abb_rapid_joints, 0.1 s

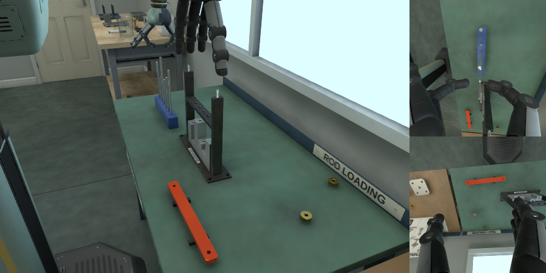R joints 160 62 -144 126 -84 29 51, 396 -364 440, 0 0 -100, 0 100 0, 126, tips 0 -75 145, 23 74 147, 0 74 147, -23 74 147. L joints 120 54 -129 111 -74 14 -41, 472 330 296, -7 1 -100, 100 -7 -7, 29, tips 0 25 129, 23 -102 129, 0 -22 131, -23 -102 129. Torso joints 856. Base. Camera 214 -847 570, 31 81 -49, 93 -36 -1
T_ROB_R: MoveAbsJ [160.1,61.6,-143.8,126.1,-84.0,29.1,51.4], vmax, fine, tool0;
T_ROB_R: g_MoveTo 126.1;
T_ROB_R: Set_thumb [0.0,-75.3,145.1];
T_ROB_R: Set_index [23.0,73.7,146.7];
T_ROB_R: Set_middle [0.0,73.7,146.7];
T_ROB_R: Set_ring [-23.0,73.7,146.7];
T_ROB_L: MoveAbsJ [120.3,53.5,-128.7,110.9,-73.8,14.3,-41.4], vmax, fine, tool0;
T_ROB_L: g_MoveTo 29.2;
T_ROB_L: Set_thumb [0.0,25.1,129.2];
T_ROB_L: Set_index [23.0,-102.4,129.3];
T_ROB_L: Set_middle [0.0,-21.8,130.7];
T_ROB_L: Set_ring [-23.0,-102.4,129.3];
Set_torso [855.9];
Set_base [0.0,0.0,0.0];

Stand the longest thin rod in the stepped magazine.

T_ROB_R: Set_index [23.0,73.6,146.8];
T_ROB_R: Set_middle [0.0,73.6,146.8];
T_ROB_R: Set_ring [-23.0,73.6,146.8];
T_ROB_L: MoveAbsJ [117.7,54.1,-129.0,109.7,-72.2,12.5,-38.7], vmax, fine, tool0;
T_ROB_L: g_MoveTo 27.8;
T_ROB_L: Set_thumb [0.0,23.6,129.3];
T_ROB_L: Set_index [23.0,-102.4,129.2];
T_ROB_L: Set_middle [0.0,-21.7,130.8];
T_ROB_L: Set_ring [-23.0,-102.4,129.2];
